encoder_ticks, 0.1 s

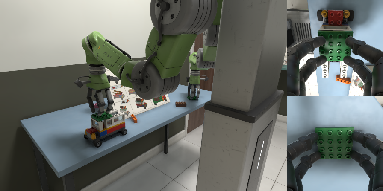R joints 50 0 37 52 34 -107 -150, 362 -532 19, 0 -1 -100, -70 71 -1, 52, tips 18 -34 147, 18 34 147, -18 34 147, -18 -34 147. L joints -1 -40 53 97 56 -143 -122, 345 193 130, 0 0 -100, 100 0 0, 31, tips 18 23 147, 18 -23 146, -18 -22 146, -18 23 146. Torso joints 757. Base. Camera -265 538 413, 69 -66 -31, -69 -72 0
2615,2049,2470,2636,2435,828,336,52,18,-34,147,18,34,147,-18,34,147,-18,-34,147,2035,1592,2656,3153,2688,417,656,31,18,23,147,18,-23,146,-18,-22,146,-18,23,146,757,0,0,2048

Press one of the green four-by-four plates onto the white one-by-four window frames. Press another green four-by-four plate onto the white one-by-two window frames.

2615,2050,2467,2634,2434,830,335,51,18,-34,146,18,33,147,-18,33,147,-18,-34,147,2035,1593,2656,3153,2688,417,657,32,18,24,147,18,-24,147,-18,-24,147,-18,24,147,757,0,0,2048
